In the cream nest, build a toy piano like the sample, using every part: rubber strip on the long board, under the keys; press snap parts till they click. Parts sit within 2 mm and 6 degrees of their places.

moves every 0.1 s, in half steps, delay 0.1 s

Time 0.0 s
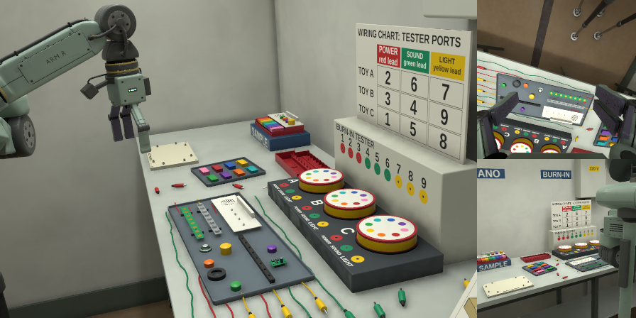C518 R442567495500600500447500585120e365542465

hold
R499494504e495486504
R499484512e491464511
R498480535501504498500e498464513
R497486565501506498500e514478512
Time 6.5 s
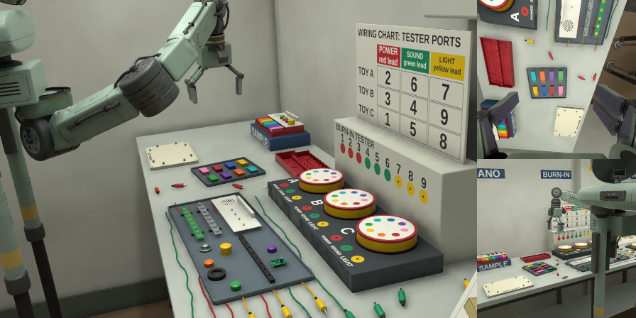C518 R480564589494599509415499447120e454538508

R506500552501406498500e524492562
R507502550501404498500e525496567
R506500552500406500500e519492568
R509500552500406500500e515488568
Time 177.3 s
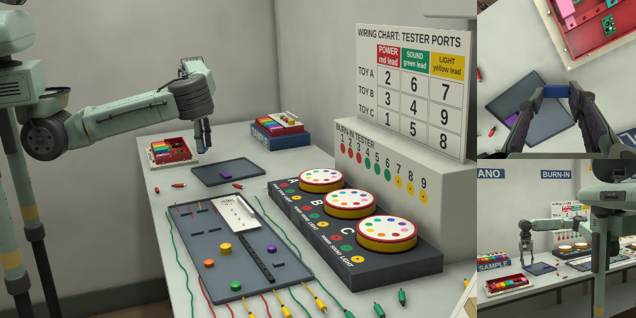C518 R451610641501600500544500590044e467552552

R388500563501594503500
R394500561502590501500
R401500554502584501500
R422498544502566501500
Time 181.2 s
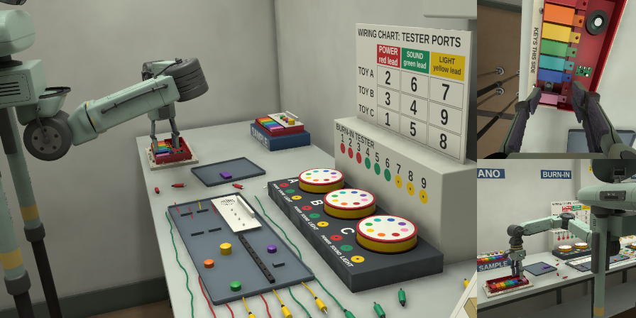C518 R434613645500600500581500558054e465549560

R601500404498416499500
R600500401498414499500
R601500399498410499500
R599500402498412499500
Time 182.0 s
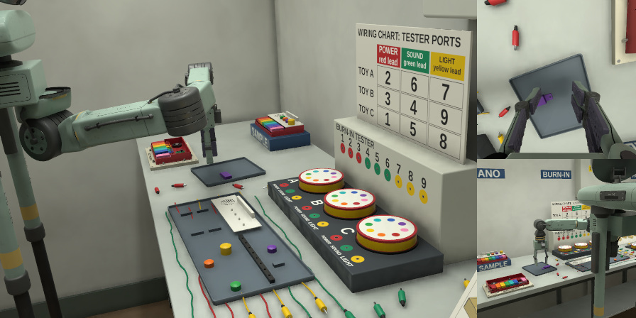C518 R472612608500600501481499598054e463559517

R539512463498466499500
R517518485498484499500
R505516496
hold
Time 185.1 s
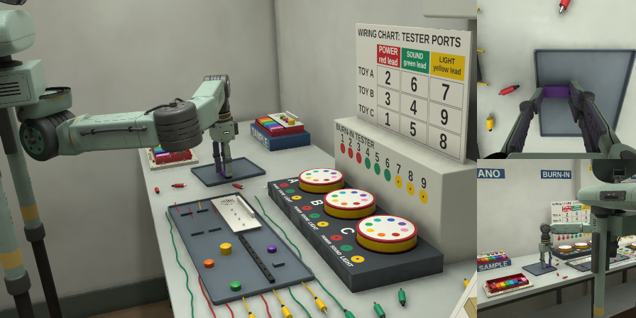C518 R479617602500600500461500592044e462562513

R500456500
R500470500e501494503
Re501500503
hold
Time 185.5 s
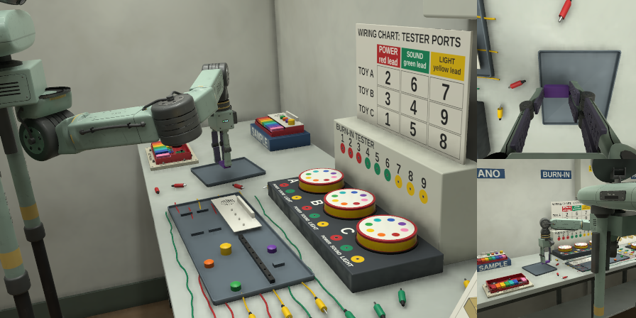C518 R479612602500600500461500592044e462560513

hold
R494492506500506500500
R484486513500514500500
R461490534500534500500
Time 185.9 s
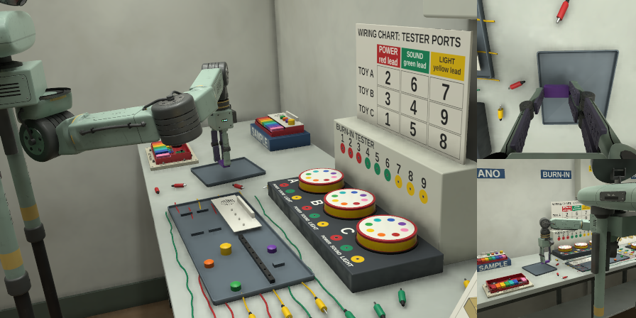C518 R477610603500600500468500595044e462559514

R436496556500556500500
R413500579500574500500
R402500589500586500500
R397500593502590501500
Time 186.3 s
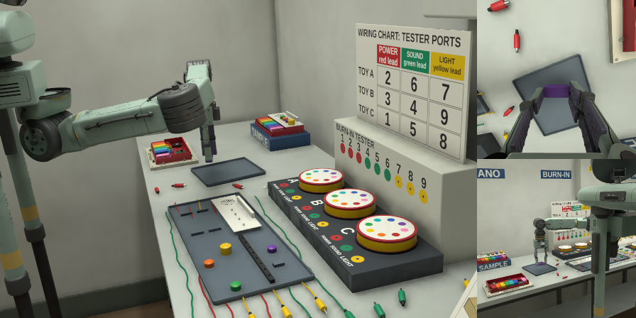C518 R459610620501600499522501598044e465554527

R395500593502592501500
R398500591502592501500
R396500594502594501500
R401500590502590501500
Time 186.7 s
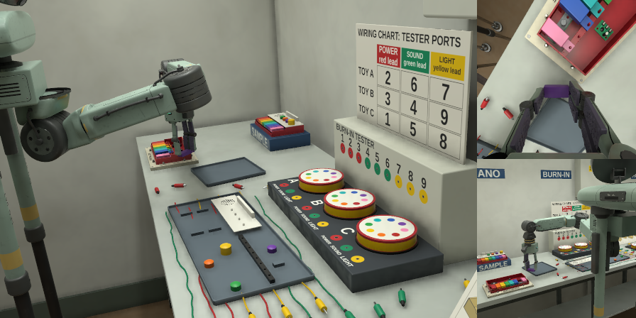C518 R438610639500600499576500564044e465547550

R405500585502584501500
R427500566503566499500
R451500544503544499500
R476504522502524501500
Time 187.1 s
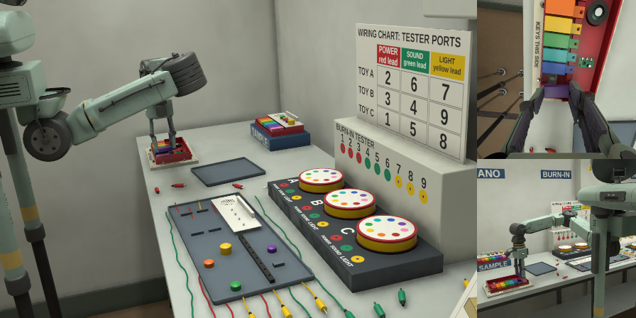C518 R425610650501600500595499530044e461543568

R492510509
R500510500500502500500
hold
R500500500
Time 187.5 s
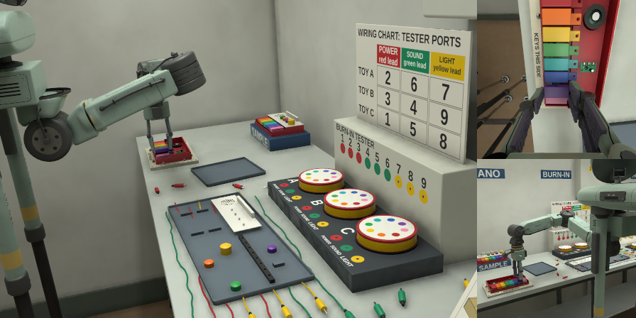C518 R423612651500600500597500526044e461543570

hold
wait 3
R500504500
R500508500e506512499
R500512500
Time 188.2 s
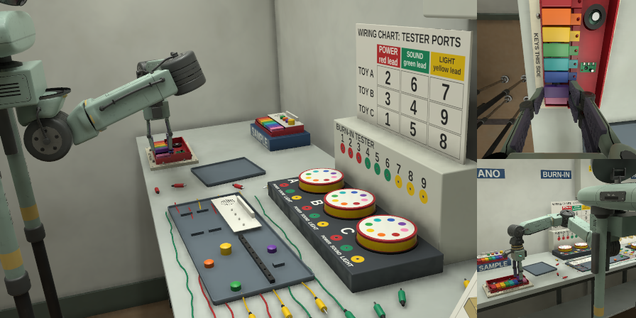C518 R423612651500600500597500526044e461544570

R500514500
R500514500
R500512500
R500510500
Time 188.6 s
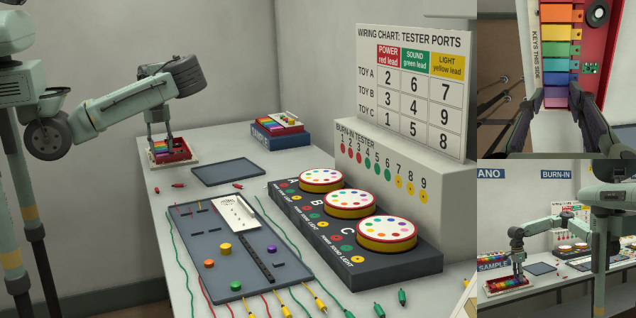C518 R423615651500600500597500526044e462546570

R500506500
hold
R500502500
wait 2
R500502500500500500514
R500500500500500500505
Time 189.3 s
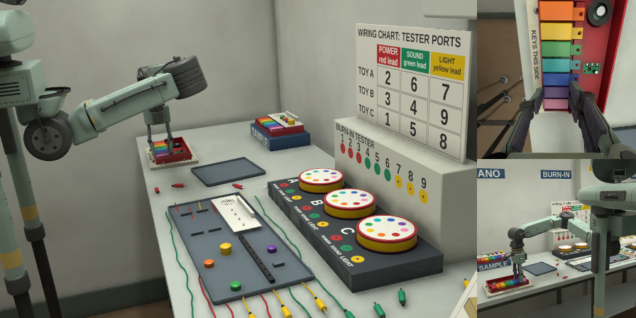C518 R423616651501600500597500526044e462546570

hold
hold
hold
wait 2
R500488500
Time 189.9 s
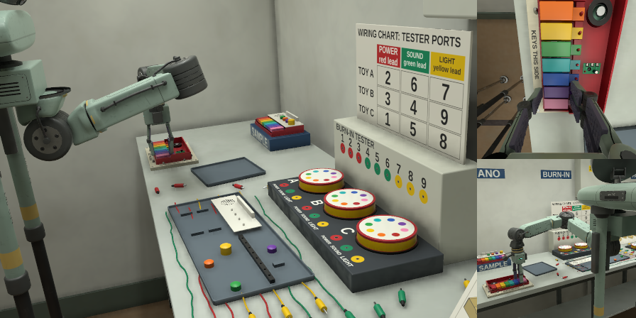C518 R423616651501600500597500526049e462546570

R501480498502500501471
R502480494
R507490483
R518496459
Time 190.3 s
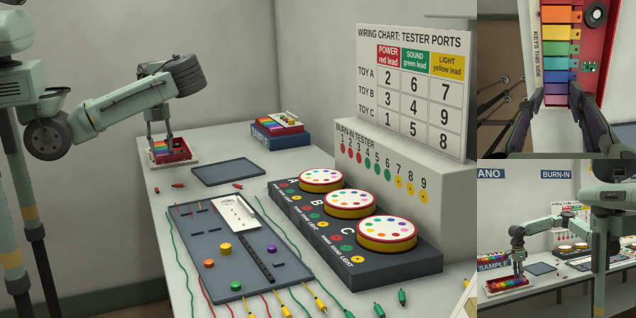C518 R424613650500600501597500526038e462544568

R532498430
R544500402
R551500385497498501500
R553500377
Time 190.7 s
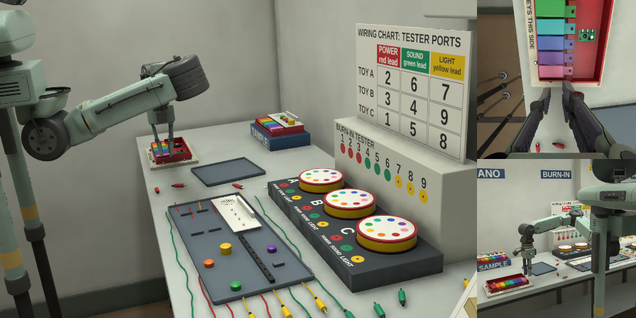C518 R432612631500600501596500526020e465544547

R553500374
R554502372
R554500372500498500500
R555500371
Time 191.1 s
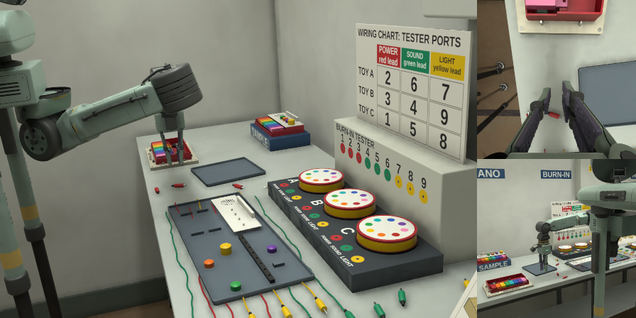C518 R443612605500600501596500527020e460545516

R556500374
R554502375
R556500374497498501500
R554500375
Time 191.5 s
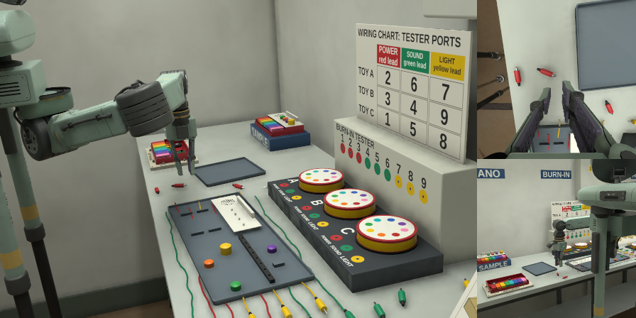C518 R455612580500600501596500528020e446550489

R556500374e415528407
R557500372
R557500372
R557500372498498499500
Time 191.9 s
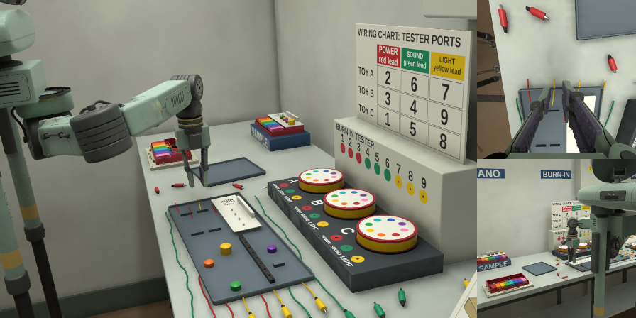C518 R467612550500600501596500528020e428555471

R556500374
R556500374
R556502374
R556502374
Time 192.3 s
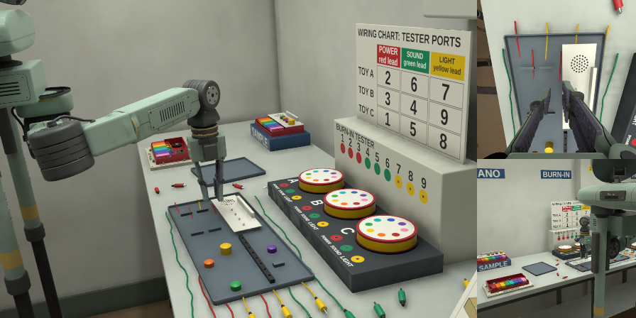C518 R479612524500600501596500529020e414559463

R557500372497498501500
R554500375
R556500374
R554500375
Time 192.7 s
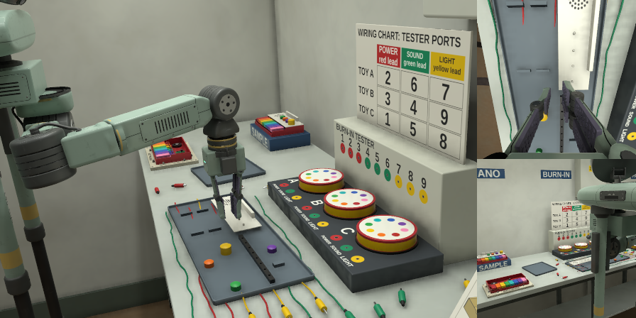C518 R490612498499600501595500530020e408560461

R553502381
R545506400498498499500
R534510427
R522516457
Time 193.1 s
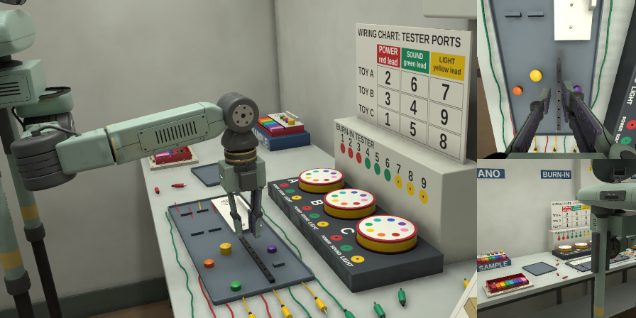C518 R498614479499600501595500531020e410561461

R512522482
R505518496
hold
hold
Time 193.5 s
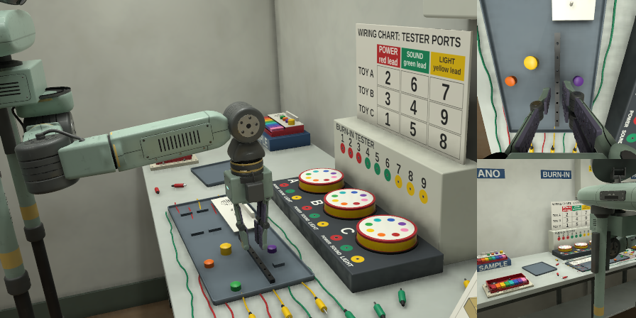C518 R499617478500600500595500531020e410563461

hold
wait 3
R502500501
hold
hold
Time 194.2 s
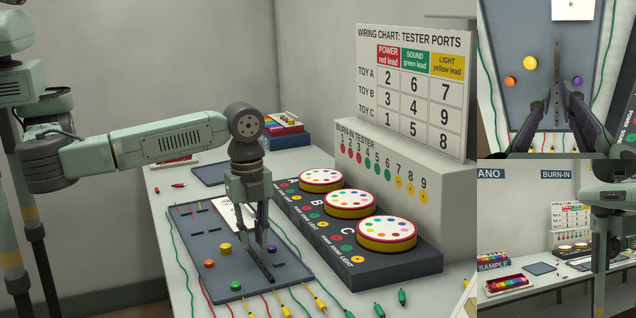C518 R499616478500600500595500531020e410563461

hold
R503510499
R504520498
R503526499
R502524501
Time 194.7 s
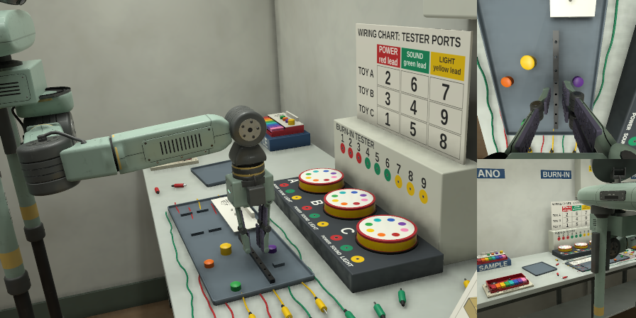C518 R500620478500600500595500531020e411564461

R499520502
R500512500
hold
hold
